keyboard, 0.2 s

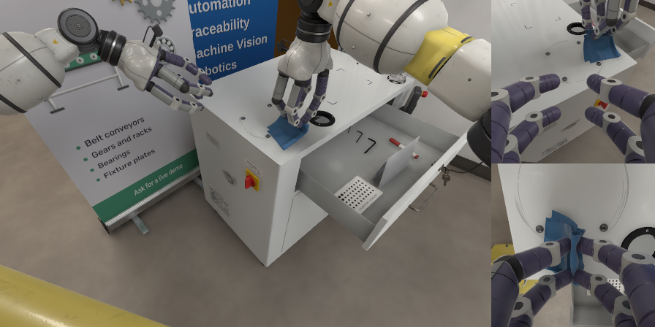R 157 474 683, -4 100 0, 78 3 62, 0, tips 29 -12 235, 29 14 235, -29 12 235, -29 -13 234. L -142 420 727, 81 58 12, 15 0 -99, 40, tips 29 33 235, 29 -33 234, -29 -33 234, -29 33 235. Camera 1401, 0 71 70, 100 0 0

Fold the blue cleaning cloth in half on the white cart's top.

R> a8 r20 s3 i2 j2 x1
